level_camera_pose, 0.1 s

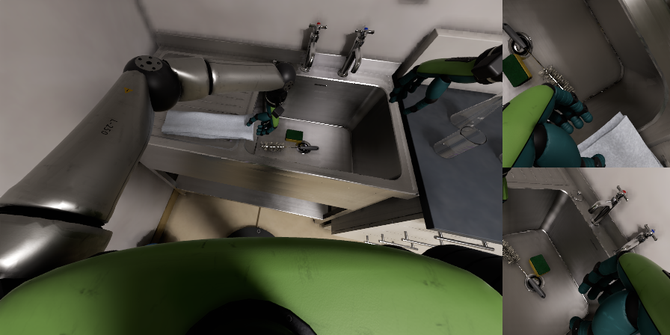R 393 318 340, -1 100 0, -31 0 95, 30, tips 15 25 124, 21 70 126, 4 70 126, -12 70 122, -27 72 109. L 14 522 427, -74 67 7, -66 -74 7, 42, tips 15 -18 124, 21 -75 125, 4 -76 125, -12 -75 122, -27 -78 109. Camera 813, 0 90 44, 100 0 0
R598580335499600500469500595030t500500500i500500500m500500500r500500500l500500500 L503630357426567507434426507042t500500500i500500500m500500500r500500500l500500500

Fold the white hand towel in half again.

Rm500500499 L501632357426567507434426507042
